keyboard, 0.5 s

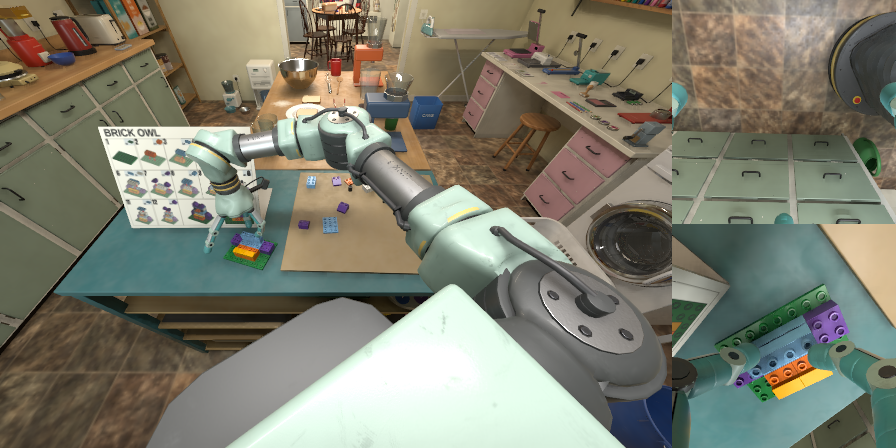R -246 499 390, 3 100 -8, 24 -9 -97, 95, tips 0 -28 147, 24 14 147, -95 55 130. L -538 337 -20, 0 100 0, 85 0 53, 142, tips 0 82 147, 71 -41 147, -71 -41 147. Base. Head -32 50. Camera 1432, 0 77 64, 100 0 0

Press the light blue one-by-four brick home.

R> r1 s2 i3 q18 j2
